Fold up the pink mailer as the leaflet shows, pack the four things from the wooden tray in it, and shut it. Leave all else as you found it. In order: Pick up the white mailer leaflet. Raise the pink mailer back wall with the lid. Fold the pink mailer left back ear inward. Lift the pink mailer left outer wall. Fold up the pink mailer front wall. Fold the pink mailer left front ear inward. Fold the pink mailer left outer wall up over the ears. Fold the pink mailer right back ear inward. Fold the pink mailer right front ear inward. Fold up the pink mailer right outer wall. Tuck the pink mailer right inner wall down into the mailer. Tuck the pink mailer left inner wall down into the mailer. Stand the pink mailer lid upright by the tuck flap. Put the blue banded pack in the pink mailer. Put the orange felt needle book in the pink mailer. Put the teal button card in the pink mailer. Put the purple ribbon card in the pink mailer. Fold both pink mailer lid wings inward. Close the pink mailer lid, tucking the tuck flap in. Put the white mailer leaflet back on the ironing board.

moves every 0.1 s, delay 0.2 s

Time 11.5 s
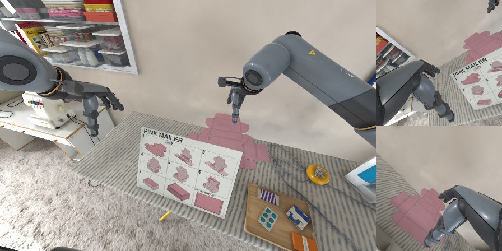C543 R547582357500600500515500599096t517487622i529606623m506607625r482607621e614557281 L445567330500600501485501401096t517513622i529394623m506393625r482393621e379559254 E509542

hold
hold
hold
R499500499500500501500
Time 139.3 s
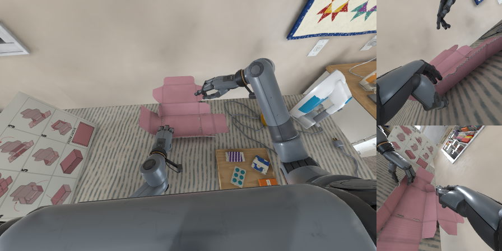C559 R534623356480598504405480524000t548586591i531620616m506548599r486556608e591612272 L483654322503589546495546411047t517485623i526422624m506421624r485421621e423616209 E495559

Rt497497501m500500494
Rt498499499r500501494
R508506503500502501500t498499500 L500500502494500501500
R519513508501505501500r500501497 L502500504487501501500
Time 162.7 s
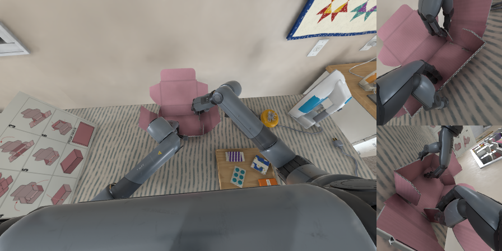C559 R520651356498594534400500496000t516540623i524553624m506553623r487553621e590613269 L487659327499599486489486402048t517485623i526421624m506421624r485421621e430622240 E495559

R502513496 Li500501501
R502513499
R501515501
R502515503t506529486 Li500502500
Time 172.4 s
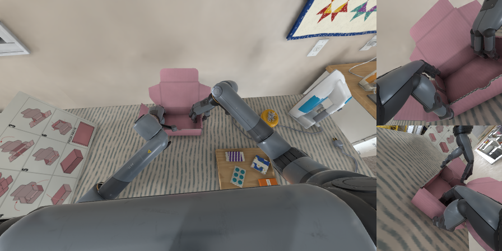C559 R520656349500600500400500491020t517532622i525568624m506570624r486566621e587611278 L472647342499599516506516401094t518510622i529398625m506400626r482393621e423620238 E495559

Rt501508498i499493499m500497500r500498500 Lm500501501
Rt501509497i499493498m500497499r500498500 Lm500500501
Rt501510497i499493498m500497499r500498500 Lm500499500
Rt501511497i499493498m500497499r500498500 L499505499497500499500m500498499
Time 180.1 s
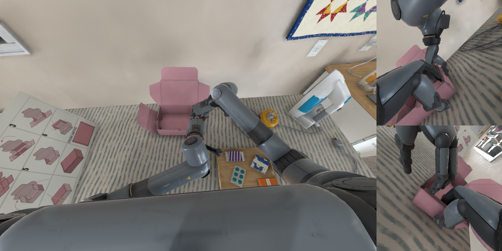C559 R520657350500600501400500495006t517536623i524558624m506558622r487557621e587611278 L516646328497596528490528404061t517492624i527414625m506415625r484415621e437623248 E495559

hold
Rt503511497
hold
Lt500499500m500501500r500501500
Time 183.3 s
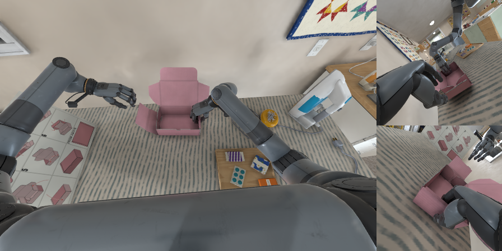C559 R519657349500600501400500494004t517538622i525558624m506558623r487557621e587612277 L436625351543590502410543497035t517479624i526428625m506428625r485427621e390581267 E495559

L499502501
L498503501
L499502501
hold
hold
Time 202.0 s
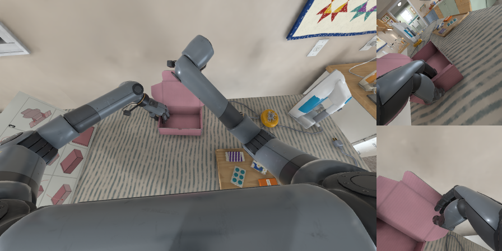C559 R509613373500600500503500600011t517533623i525560624m506561624r486560621e565607292 L469656350501600500400501509005t517461622i525440624m506440624r486441621e404587280 E495559

R501508508514500499500t501514495i499492497m500495499
R500505508517500499500t501510497i500494498
R500505507517500500500t501505499i500496499
R501506507517500500500t500496502i500500501m500502501
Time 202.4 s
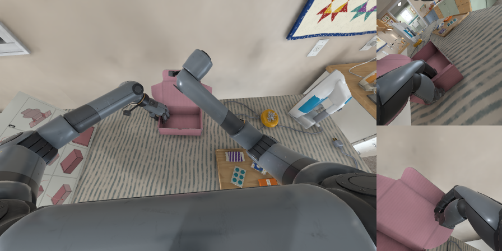C559 R509617377501598517503482598000t517543620i524554623m506556623r486559621e569610288 L469656350501600500400501509005t517461622i525440624m506440624r486441621e404587280 E495559

R501506506517500499500t500494502i500502500e514505488
R500507507517500499500t500493503i500504501m500502502e514504489
R500508507517500500500m500501501
R500509508517500500500
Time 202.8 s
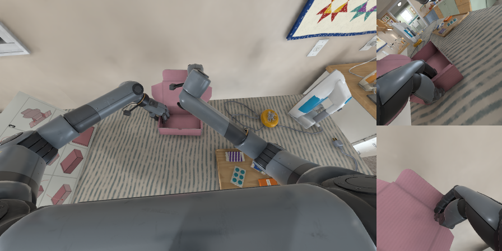C559 R510619380502591542503458591002t517538622i524556624m506558624r486558621e574613282 L469656350501600500400501509005t517461622i525440624m506440624r486441621e404587280 E495559

R501510509517500500500
R501511509517500499500
R501511508517500499500
R500511508517500500500
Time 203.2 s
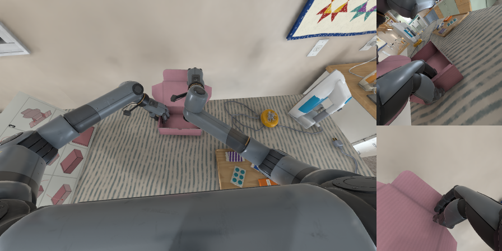C559 R510622384502577564502436577006t517536624i524558625m506558624r486558621e577614278 L469656350501600500400501509005t517461622i525440624m506440624r486441621e404587280 E495559

R500512508517500500500
R500512508517500499500
R501511507516499499500
R501507505510499500500
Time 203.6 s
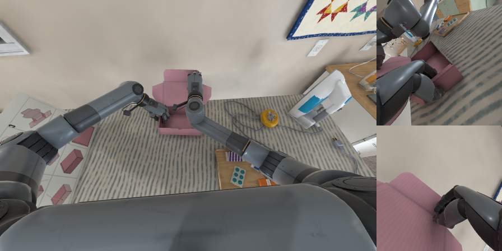C559 R510626387503557582502418557006t517536624i524558625m506558624r486558621e578614278 L469656350501600500400501509005t517461622i525440624m506440624r486441621e404587280 E495559

hold
Rt499500500
hold
hold
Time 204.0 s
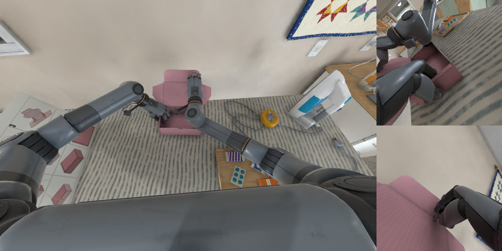C559 R509626388502549587502413549005t517536624i524558625m506558624r486558621e578613280 L469656350501600500400501508005t517461622i525440624m506440624r486441621e404587281 E495559

R503493491493501500500t500493500i500505500m500505500r500505500
R504483479487501500500t500495500i500502500m500502500r500502500e509507481
R502478474487501501500t500491500i501507500m500507500r499507500e507507481
R500481473487501500500t500498500i500502500m500502500r500502500e502507483
R498483474487500500500t500494500i501507500m500507500r499507500e499507486
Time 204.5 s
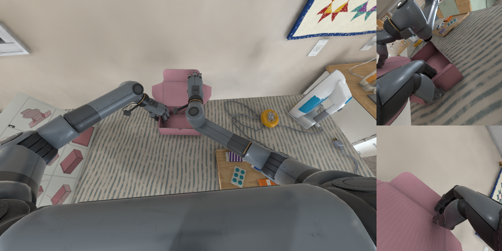C559 R510622381502559580502419559013t517531624i525561625m506561624r486561621e580616273 L468656350501600500400501509005t517461622i525440624m506440624r486441621e403587280 E495559

R498482475489500500500t500493500i501508500m500508500r499508500e498505489
R499476476492501500500e497504493
R499467477494501500500e495502497
R498459474490500500500e488502503
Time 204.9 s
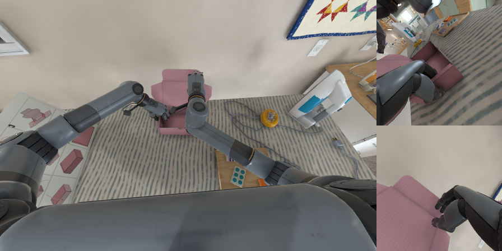C559 R510614369502572569502431572029t516524624i526570625m506570624r485570621e580618269 L469656350501600500400501509005t517461622i525440624m506440624r486441621e404587280 E495559

R498457473487500501500e480501509
R499472482491500500500
hold
R500500501499501500500
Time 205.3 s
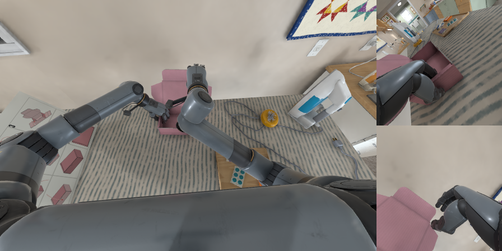C559 R509597357501581558503442581034t516522624i526572625m506572624r485572621e574618271 L469656350501600500400501508005t517461622i525440624m506440624r486441621e404587280 E495559

hold
hold
R500500521487500500500t500499500i500501500m500501500r500501500
R500500540474500501500e472482546
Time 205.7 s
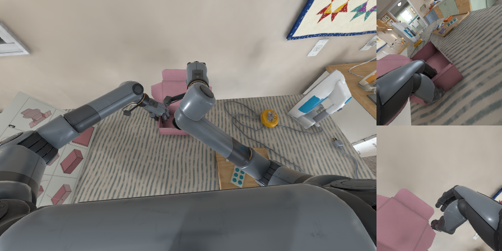C559 R509596357502582556503443582034t516522624i526572625m506572624r485572621e573618271 L469656350501600500400501509005t517461622i525440624m506440624r486441621e403587280 E495559

R498501547469499502500e476469558
R499501548469499502500e484460557
R500503552473499502500e484456551 Lt500489496i500509497m500502498
R502508553479499501500t500504500i500497500m500497500r500497500e491455543
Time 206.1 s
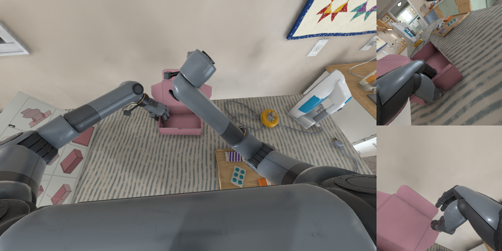C559 R509597371501597523503477597035t516521624i526573625m506573625r485573621e563606293 L469656350501600500400501509005t517461622i525440624m506440624r486441621e404587280 E495559

R501517535488500501500t500506500i500495500m500495500r500495500e499473523
R502524514496501501500t500508500i499493500m500493500r501493500
R502527502t500505500i499490500m500490500r501490500
R501525500500500500500t500504500i500495500m500495500r500495500
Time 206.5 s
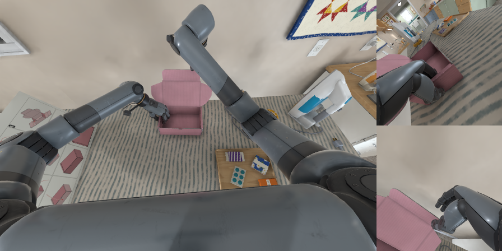C559 R509603387500600496502504600027t516525624i526569625m506569625r485570621e561595303 L469657349501600500400501509005t517461622i525440624m506440623r486441621e404587280 E495559

R500523501t500504500i500495500m500495500r500495500
R500520501t500504500
R500518500501500500500t501504499i500497499
R500517500t500502500i500499500
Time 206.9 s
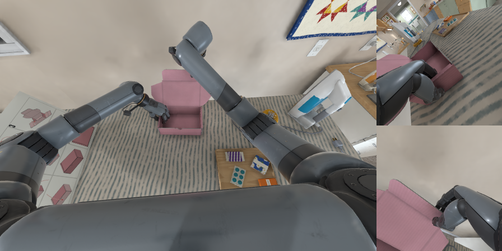C559 R509613388500600495502505600014t516531624i525561625m506561625r486562621e562599301 L469657350501600500400501508005t517461622i525440624m506440623r486441621e404587280 E495559

R501518499t500501500
R501516499502500500500t500501500i500499500m500498500r500498500
R500508496508500500500t500502499
R500499493515500499500t501508498i500495499m500497499
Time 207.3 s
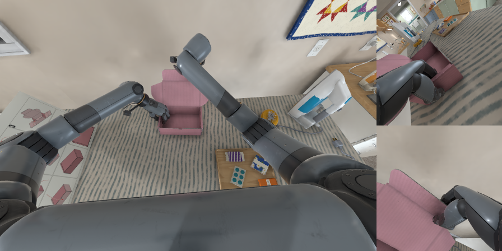C559 R509620387500600496502504600010t517533624i525560625m506560625r486560621e563602298 L469657350501600500400501508005t517461622i525440624m506440623r486441621e404587280 E495559

R500495490518501499500t500501500i500499500m500499500
R500495490518500500500t500505499i500497499m500498499
R500497491517500500500t500505498i500497498m500498499r501494500
R500498493517500499500i500497499r500495500e516509484 Lt501489496m499502500
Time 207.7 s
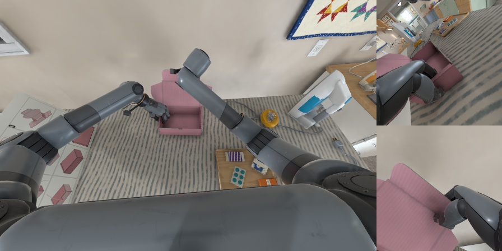C559 R509620384501598519503481598003t517538623i524557624m506557624r486559621e569609290 L469657350501600500400501508005t517461622i525440624m506440623r486441621e404587280 E495559

R500500495518500499500t501504499
R500503498518500499500t501506498i500497499m500498499
R501506503517500500500t501507498i500496499r500497499
R501510507517500500500t501506499i500497499r500496498
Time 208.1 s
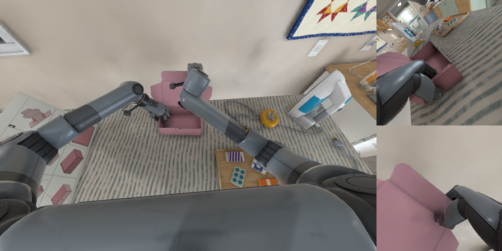C559 R509618382501590544502456590001t517539622i524556624m506557624r487556622e575612282 L469656350501600500400501508005t517461622i525440624m506440623r486441621e404587280 E495559

R501511509518501499500t501505499
R501512510518501499500t501504499i500497499m500498500
R501513510518500499500t500503499i500498499r500496498
R501514509518500499500t500501500i500499500m500499500
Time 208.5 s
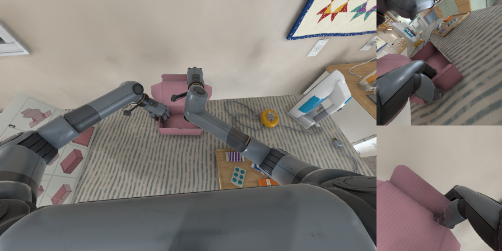C559 R509621384502575566502434575002t517538623i524557624m506557624r487557622e578614278 L469656350501600500400501508005t517461622i525440624m506440623r486441621e404587280 E495559

R501514509518500500500t500499500r500497499
R501512508517500500500t500498500i500499500r500498499
R501508506511500499500i500500499
R501502502i500500499
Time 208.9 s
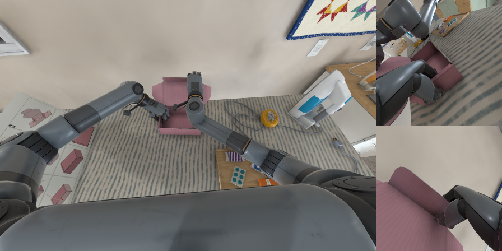C559 R509625388502556583501417555003t517538623i524557624m506557625r487556622e578613280 L469656350501600500400501508005t517461622i525440624m506440623r486441621e404587280 E495559

R500491491496500500500i500500501r500500501
R500481480490501501500t500499500i500501501m500502500r500502500e508506486
R500479474488501501500t500498500i500502500m500503500r500502500e507507484
R500482473488500500500t500499500i500500499m500500499r500500499
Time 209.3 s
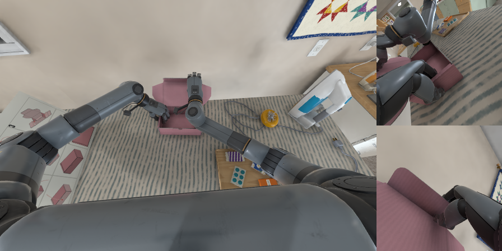C559 R509623385502554584501416554004t517537622i525559625m506557625r487557622e580614277 L469656350501600500400501509005t517461622i525440624m506440623r486441621e404587280 E495559

R499484473488500500500t500499500i500500499m500500499r500499499
R499483473488501500500t500496501i500503500m500502500r500502499
R499477475491501500500t500489501i501510500m500510500r499507499
R499468476493500500500t500488501i501512500m500514500r499515499
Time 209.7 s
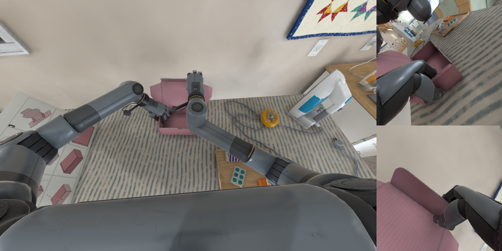C559 R509614373501569573501427569008t517535622i525560624m506560624r486560622e580617270 L469656350501600500400501509005t517461622i525440624m506440623r486441621e403587280 E495559

R499458473490501500500t500491500i501508500m500509500r499513499e490500504
R499456472487501500500t500495500r499506500e482499511
R499472482491500500500r500499500
Rr500498500
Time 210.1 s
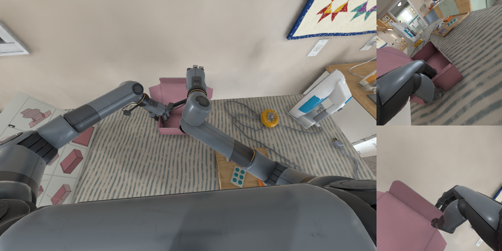C559 R509600360501578562502438578032t517523623i526572624m506573625r485574621e576618271 L468657350501600500400501509005t517461622i525440624m506440623r486441621e404587280 E495559

R500499501
hold
R503502500499500500500t500497500i500503500m500503500r500503500 Lt501492497i500507498m500501500
R518513496493500500500t500491500i501509500m500508500r499508500 L499502500t500497499i500502499
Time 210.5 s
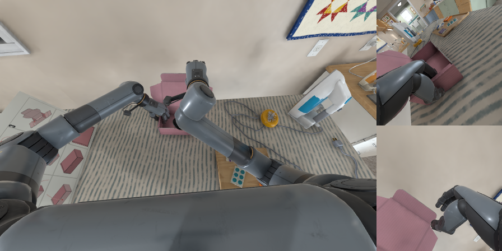C559 R509595357501581558502442581034t517522623i526572624m506573625r485573621e574618272 L469657350501600500400501509005t517461622i525440624m506440623r486441621e404587280 E495559

R534524491488500500500t500487500i501512500m500512500r499512500 L499500500t500501500i500499500m500499500r500499500
R542529487486500501500t500490500 L500499500t500501500i500499500m500499500r500498500
R543530485486501501500e527500471 Lt500502500i500499500m500498500r500498500
R541529486486501500500 Lt500502500i500498500m500497500r500497500
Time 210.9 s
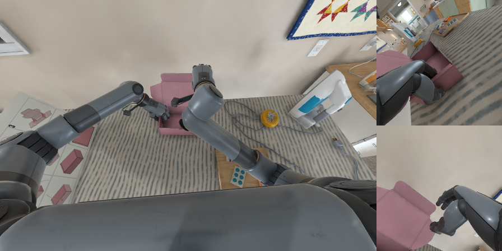C560 R519602353501588547502453588054t517512624i527582625m506582625r484583621e582619262 L469656349501600500400501509007t517462622i525438624m506439624r486440621e404587280 E495559

R541529487486500500500 L499496500t500507500i501494500m500494500r499493500
R542530486486500500500 L499474500t500512501i501491500m500492500r499491500
R539527487487500500500 L500451500t500511501i501494500
R524517491492500500500 L499443499500499500500m500497501
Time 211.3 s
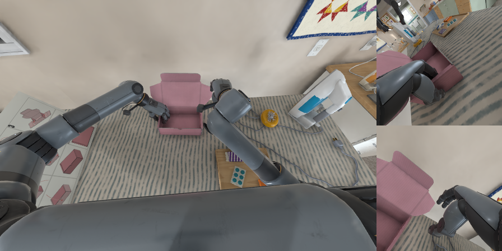C560 R537616346500596528502472596060t517509624i527584624m506585625r484585621e592617249 L468654349500600500400500509017t517467622i525434624m506434624r486435621e402585280 E495559

L495448498500496499500t500504501e485477498
R500500500499501499500 L486466498500486498500r500499500
L477483496501476496500
L473492494501471495500
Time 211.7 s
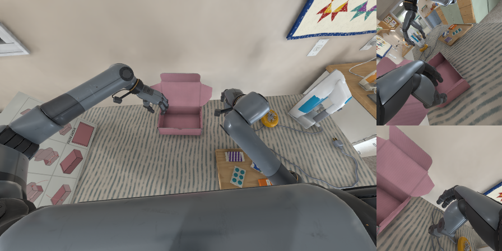C559 R545622343500598518502482598060t517509624i527584624m506585625r484585621e594616246 L467631349501600501400501503031t517477623i526429624m506429625r485429621e394576277 E495559

L473493493501470495500
L475494493501470496500
L475494494502470496500
L474494495502470496500
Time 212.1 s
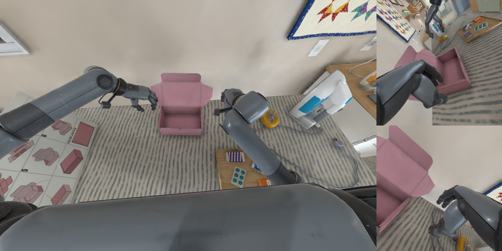C559 R546622343501598517502483598060t517509624i527584624m506585625r484585621e595616246 L456627347507600504409508460032t517478624i526429624m506429625r485429621e384570260 E495559

L475494495501472496500
L485497496501483497500
hold
L500500501500499500500
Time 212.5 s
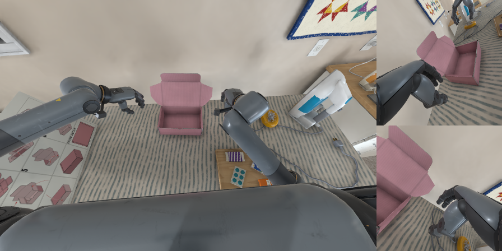C559 R546622343500598517502483598060t517509624i527584624m506585625r484585621e595616246 L445624345509599510433514427032t517478624i526429624m506429625r485429621e379564247 E495559

hold
hold
hold
hold
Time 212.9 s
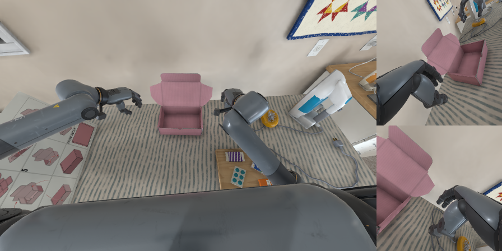C560 R545622343501598517503483598060t517509624i527584624m506585625r484585621e595616246 L445624345509599511435514425032t517478624i526429624m506429625r485429621e379564246 E495559

L500500499
R500500499
hold
hold
